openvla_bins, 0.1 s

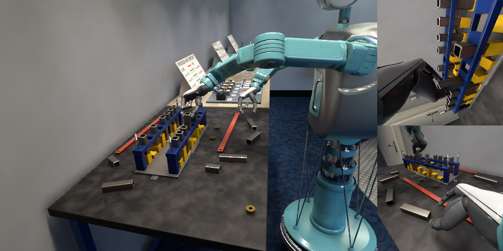R 308 -73 1248, 7 96 -29, -100 8 3, 28, tips 15 17 124, 15 76 125, 6 44 74. L -3 -41 976, -18 91 -37, 95 6 -32, 9, tips 16 -30 124, 15 -64 124, 6 -45 62. Base. Camera 502, -8 -92 -39

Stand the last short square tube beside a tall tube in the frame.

128 128 128 128 128 128 75 128 128 128 128 128 128 128 128 128 128 128 128 127 128 128 0 128 128 128 128 128 128 128 128 128 128 128 128
